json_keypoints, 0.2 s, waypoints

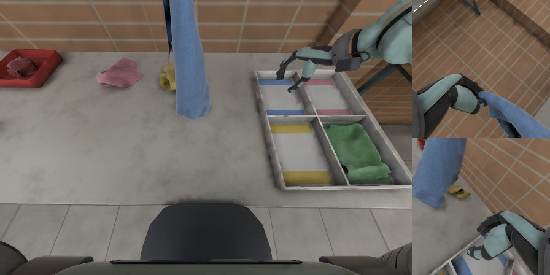R 504 -221 172, -3 19 -98, 92 38 4, 35, tips 12 15 105, 18 63 106, 4 64 105. L 545 68 422, 60 -12 -79, -77 15 -62, 0, tips 13 -39 102, 18 -49 105, 3 -43 103. Base. Head 0 49. Camera 194 -1 444, 45 0 -89, 0 -100 0
{"right": {"points": [508.1, -243.6, 290.1, 478.8, -231.3, 171.1, 529.9, -210.1, 173.6], "thumb": [12.3, 15.4, 104.8], "index": [17.8, 63.2, 105.5], "middle": [3.7, 63.6, 105.2]}, "left": {"points": [472.3, 83.2, 516.9, 536.9, 69.9, 416.1, 552.4, 66.9, 428.4], "thumb": [13.0, -39.1, 101.9], "index": [17.5, -49.3, 105.0], "middle": [3.4, -42.8, 102.6]}, "base": [0.0, 0.0, 0.000], "head": [0.000, 0.849]}

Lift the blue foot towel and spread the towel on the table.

{"right": {"points": [509.4, -231.3, 291.1, 478.9, -209.7, 173.6, 531.8, -190.6, 176.9], "thumb": [12.4, 14.7, 104.8], "index": [17.7, 62.5, 105.5], "middle": [3.7, 63.7, 105.2]}, "left": {"points": [474.4, 81.1, 517.8, 540.5, 76.4, 417.2, 556.2, 75.2, 429.6], "thumb": [14.7, -49.2, 97.3], "index": [16.8, -37.0, 100.0], "middle": [3.5, -42.7, 103.1]}, "base": [0.0, 0.1, 0.000]}
